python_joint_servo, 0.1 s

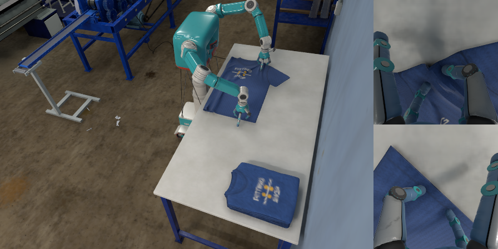R joints 81 75 -103 80 -74 60 17, 489 -486 13, 0 0 -100, -100 3 0, 50, tips 0 -31 123, 97 0 108, 0 32 123, -96 0 108. L joints 107 30 -125 81 -57 47 51, 511 133 11, 1 0 -100, 100 -2 1, 30, tips 0 23 121, 90 0 113, 0 -21 120, -87 0 116. Torso joints 397. Base. Camera 766 -1801 1425, -32 60 -74, 92 37 -11
right.servo_j([1.413, 1.317, -1.804, 1.399, -1.292, 1.054, 0.303])
right.gripper.move(0.050)
right.move_thumb(0.000, -0.031, 0.123)
right.move_index(0.097, 0.000, 0.108)
right.move_middle(0.000, 0.032, 0.123)
right.move_ring(-0.096, 0.000, 0.108)
left.servo_j([1.860, 0.515, -2.188, 1.411, -1.000, 0.826, 0.898])
left.gripper.move(0.030)
left.move_thumb(0.000, 0.023, 0.121)
left.move_index(0.090, 0.000, 0.113)
left.move_middle(0.000, -0.021, 0.120)
left.move_ring(-0.087, 0.000, 0.116)
torso.move(0.397)
base.move(0.000, 0.000, 0.000)

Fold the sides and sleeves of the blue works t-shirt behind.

right.servo_j([1.406, 1.312, -1.805, 1.394, -1.293, 1.045, 0.302])
right.gripper.move(0.051)
right.move_thumb(0.000, -0.032, 0.123)
right.move_index(0.096, 0.000, 0.108)
right.move_ring(-0.096, 0.000, 0.109)
left.servo_j([1.855, 0.512, -2.187, 1.405, -0.998, 0.828, 0.895])
left.gripper.move(0.033)
left.move_thumb(0.000, 0.024, 0.122)
left.move_index(0.086, 0.000, 0.116)
left.move_middle(0.000, -0.022, 0.121)
left.move_ring(-0.088, 0.000, 0.115)
